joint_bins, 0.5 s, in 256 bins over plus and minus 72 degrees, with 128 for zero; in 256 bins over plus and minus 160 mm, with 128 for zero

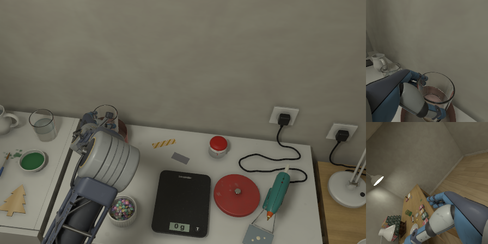R joints 10 -13 19 145 -20 -33 123, 613 0 396, 59 81 -1, 77 -56 -32, 81, tips 13 -10 103, 18 89 104, 3 90 105, -11 90 102. L joints 56 48 -43 112 -11 -26 109, 203 761 129, 41 65 -64, 86 -50 5, 70, tips 12 0 105, 17 -86 105, 3 -80 106, -11 -77 103. Torso joints 530. Camera 497 -26 1125, -3 63 -77, 99 11 5

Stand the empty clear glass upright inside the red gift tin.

128 128 128 128 128 128 128 255 128 128 128 128 128 128 128 128 128 128 128 128 130 140 132 126 135 121 128 174 128 128 128 128 128 128 128 128 128 128 128 128 128
